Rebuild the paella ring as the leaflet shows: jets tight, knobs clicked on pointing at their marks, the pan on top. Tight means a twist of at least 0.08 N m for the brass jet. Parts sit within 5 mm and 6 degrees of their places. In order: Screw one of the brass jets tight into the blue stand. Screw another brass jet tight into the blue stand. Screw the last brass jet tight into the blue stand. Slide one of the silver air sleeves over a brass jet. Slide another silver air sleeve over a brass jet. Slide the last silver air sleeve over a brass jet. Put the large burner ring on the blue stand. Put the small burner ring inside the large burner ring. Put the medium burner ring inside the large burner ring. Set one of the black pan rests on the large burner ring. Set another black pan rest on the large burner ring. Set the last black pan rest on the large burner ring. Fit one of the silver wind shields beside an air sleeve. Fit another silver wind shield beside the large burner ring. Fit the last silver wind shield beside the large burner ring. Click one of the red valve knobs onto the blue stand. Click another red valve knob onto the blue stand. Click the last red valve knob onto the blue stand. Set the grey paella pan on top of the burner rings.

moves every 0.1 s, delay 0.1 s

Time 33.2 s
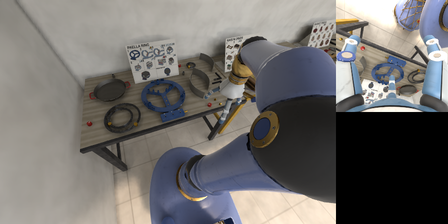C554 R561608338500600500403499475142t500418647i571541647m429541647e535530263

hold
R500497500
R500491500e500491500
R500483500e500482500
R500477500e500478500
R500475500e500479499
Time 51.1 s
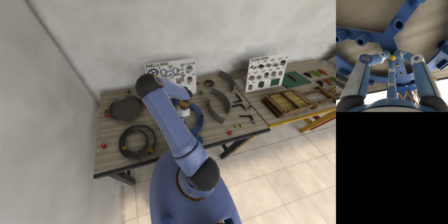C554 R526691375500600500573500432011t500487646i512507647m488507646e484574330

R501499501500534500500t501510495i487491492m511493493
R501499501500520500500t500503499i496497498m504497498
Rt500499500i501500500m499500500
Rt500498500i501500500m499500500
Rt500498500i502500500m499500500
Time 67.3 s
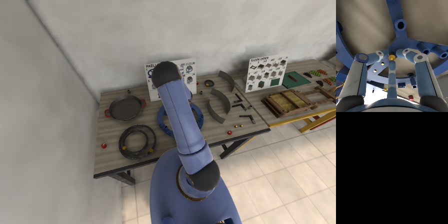C554 R525691374500600501585499553024t500480647i517510647m483510646e499563332

R500499500500443500500
R500499500500443500500
R501500500500443500500
R500500500499443500500e517497502
R499500500499443500500
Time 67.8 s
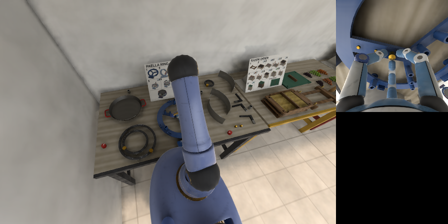C554 R525691373499600501480499598024t500480647i517510647m483510646e512559333

R499500500500442500500
R500499500500443500500
R500499500500443500500
R500500500500443500500
R500500500500444500500
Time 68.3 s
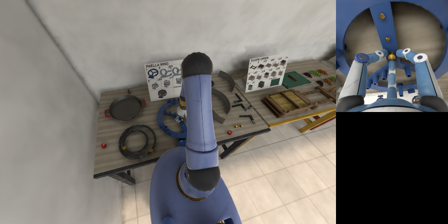C554 R526691373499600500407499536024t500480647i517510647m483510646e521557334

R500500500500444500500e516500500
R500500500500443500500
R500500499500443500500
R500500500500443500500
R500500500500443500500
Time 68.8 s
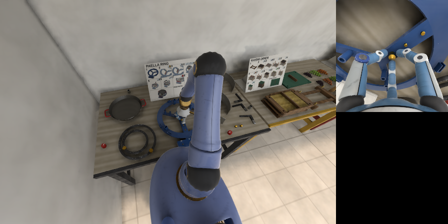C554 R526691373500600499426499433024t500480647i517510647m483510646e531557334

R500500500500443500500e517502500
R500500499500444500500t500504499i498499500m502499500
R500500499500453500500t500506499i496498500m504497500
R500500500500464501500t500506500e524505500
R500500501500480501500t500504500i496497500m504497500
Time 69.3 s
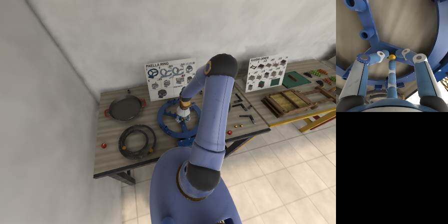C554 R526691374501600499516499401017t500484646i515509647m485509646e541559334

Rt500499500i496497500m504498500
Ri495497500m501500500
Rt500505498i494497497m506497497
R500500500500503500500t500511495i488493492m512493492
R500500500500514500500t500518491i480488485m521488486
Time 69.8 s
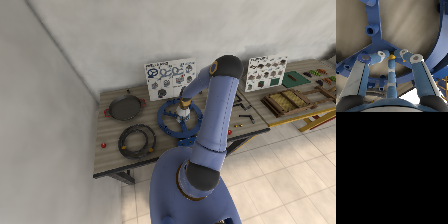C554 R526691374500600499526499404013t500486646i512507647m487507647e546560334

R500500500500529500500
R500499499500543500500t500517491i478488485m521488486
R500499499500552500500t500519490i476487483m523486484
R500499499500556500500t500521488i473486480m525485481
R500499499500557500500t500522487i472486479m526485480
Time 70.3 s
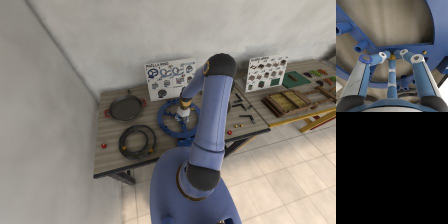C554 R526691374500600500455499410011t500487646i512506646m488507646e540558334

R500499499499556500500
R500499499499556500500
R500499500500556500500
R500498500500557500500
R500498500499557500500
